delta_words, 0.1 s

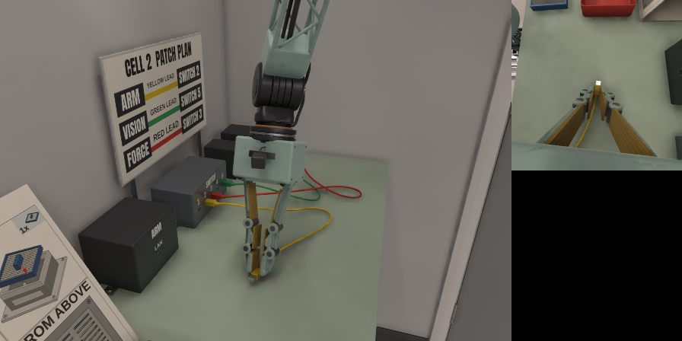R 6 495 627, -10 93 -34, -90 6 44, 14. Base. Camera 525, 0 43 90, 100 0 0

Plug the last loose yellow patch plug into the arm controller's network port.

R down 2 near 3 tipaway 6 tipright 1 close 2 B500500500
